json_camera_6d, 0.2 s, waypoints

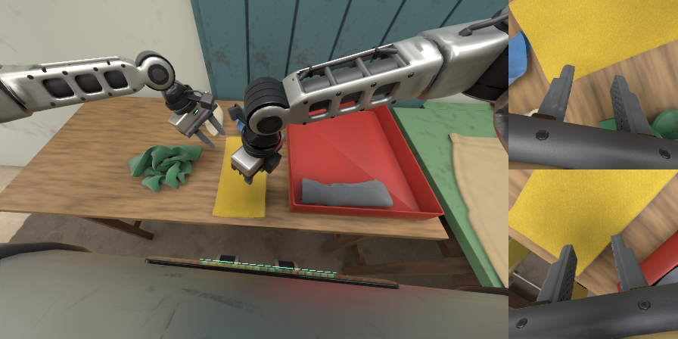R 1 9 425, -8 47 88, 65 -65 40, 37. L -112 -93 496, 39 48 78, -59 78 -19, 39. Base. Head 5 58. Camera 1269, 0 -53 -85
{"right": {"position": [0.001, 0.009, 0.425], "rotation": [-0.755, -0.604, 0.256, 0.651, -0.645, 0.399], "gripper": 0.037}, "left": {"position": [-0.112, -0.093, 0.496], "rotation": [0.705, 0.388, -0.594, -0.591, 0.784, -0.189], "gripper": 0.039}, "base": [0.000, 0.000, 0.000], "head": [0.088, 1.011]}

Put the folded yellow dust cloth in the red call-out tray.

{"right": {"position": [0.016, -0.003, 0.429], "rotation": [-0.831, -0.536, 0.151, 0.539, -0.707, 0.458], "gripper": 0.042}, "left": {"position": [-0.112, -0.084, 0.488], "rotation": [0.785, 0.278, -0.554, -0.487, 0.830, -0.273], "gripper": 0.039}, "base": [0.000, 0.000, 0.000], "head": [0.088, 1.011]}
